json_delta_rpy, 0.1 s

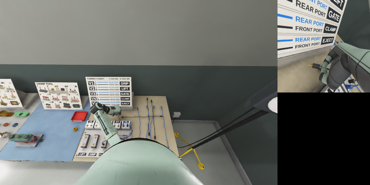R 554 213 80, 0 0 -100, 53 -85 -1, 0, tips 22 47 128, 26 60 130, 8 54 74, -14 52 67. Base. Head 0 49. Camera 108 0 903, 66 0 -75, 0 -100 0

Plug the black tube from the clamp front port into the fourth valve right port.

{}
